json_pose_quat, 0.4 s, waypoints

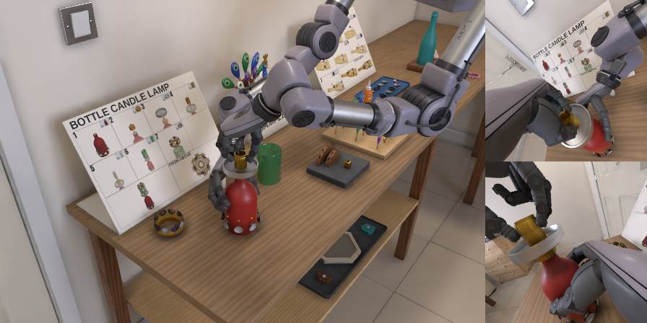R 561 91 90, -22 84 -50, 97 25 0, 73, tips 15 4 125, 25 92 126, 5 93 125, -15 90 122, -37 88 109. L 560 94 209, 0 0 -100, -79 62 0, 25, tips 15 -27 124, 22 -67 125, 5 -67 125, -11 -40 66, -27 -38 60. Base. Camera 851 900 742, -29 -79 -54, -94 35 -1
{"right": {"position": [0.561, 0.091, 0.090], "rotation": [0.395, -0.529, -0.687, -0.305], "gripper": 0.073, "thumb": [0.015, 0.004, 0.125], "index": [0.025, 0.092, 0.126], "middle": [0.005, 0.093, 0.125], "ring": [-0.015, 0.090, 0.122], "little": [-0.037, 0.088, 0.109]}, "left": {"position": [0.560, 0.094, 0.209], "rotation": [0.001, -0.437, 0.899, -0.002], "gripper": 0.025, "thumb": [0.015, -0.027, 0.124], "index": [0.022, -0.067, 0.125], "middle": [0.005, -0.067, 0.125], "ring": [-0.011, -0.040, 0.066], "little": [-0.027, -0.038, 0.060]}, "base": [0.000, 0.000, 0.000]}

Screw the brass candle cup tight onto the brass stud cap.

{"right": {"rotation": [0.396, -0.529, -0.686, -0.305], "gripper": 0.058, "thumb": [0.017, 0.034, 0.122], "index": [0.024, 0.075, 0.126], "middle": [0.005, 0.082, 0.124], "ring": [-0.015, 0.085, 0.122]}, "left": {"position": [0.560, 0.095, 0.208], "rotation": [0.003, -0.090, 0.996, 0.002], "gripper": 0.006, "thumb": [0.017, -0.049, 0.117], "index": [0.021, -0.056, 0.122], "middle": [0.005, -0.056, 0.121], "ring": [-0.011, -0.040, 0.061], "little": [-0.027, -0.038, 0.056]}}
